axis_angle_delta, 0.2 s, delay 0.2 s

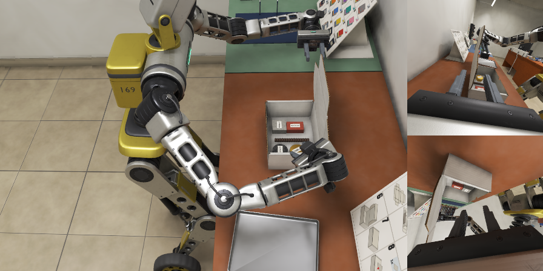R 441 -184 180, -31 76 -58, -78 -55 -30, 36. L 519 229 202, 1 -100 -9, -100 -1 -1, 40. Base. Camera 298 -1066 1221, -11 67 -74, 99 8 -7

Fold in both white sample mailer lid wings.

right position: 2.4 -1.6 0.8; rotation: 0.56 0.57 -0.60 16.8
left position: 0.0 0.0 0.0
base: 0.0 0.0 0.0
